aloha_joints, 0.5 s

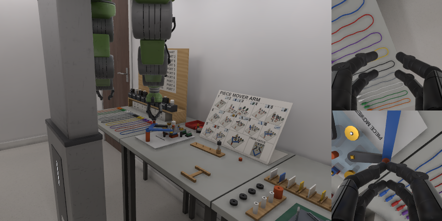R joints -55 43 12 36 143 112 58, 419 277 102, 0 0 -100, -77 64 0, 0, tips 18 -7 147, 18 6 147, -18 6 147, -18 -7 147. L joints 66 -20 72 66 107 163 16, 236 550 195, 0 0 -100, -91 42 0, 30, tips 18 23 147, 18 -23 147, -18 -23 146, -18 23 147. Torso joints 764. Base. Camera -314 -778 480, 59 76 -25, 79 -61 2
[1.155, -0.356, 1.259, 1.154, 1.866, 2.839, 0.274, 0.24, 0.018, 0.023, 0.147, 0.018, -0.023, 0.147, -0.018, -0.023, 0.146, -0.018, 0.023, 0.147, -0.952, 0.754, 0.213, 0.635, 2.503, 1.950, 1.010, 0.00, 0.018, -0.007, 0.147, 0.018, 0.006, 0.147, -0.018, 0.006, 0.147, -0.018, -0.007, 0.147, 0.764, 0.000, 0.000, 0.000]

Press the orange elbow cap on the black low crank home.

[1.152, -0.350, 1.255, 1.151, 1.865, 2.838, 0.277, 0.23, 0.018, 0.023, 0.146, 0.018, -0.023, 0.147, -0.018, -0.023, 0.146, -0.018, 0.023, 0.147, -0.951, 0.786, 0.164, 0.607, 2.535, 1.888, 1.040, 0.00, 0.018, 0.000, 0.144, 0.018, -0.004, 0.143, -0.018, -0.005, 0.143, -0.018, 0.002, 0.143, 0.763, 0.000, 0.000, 0.000]
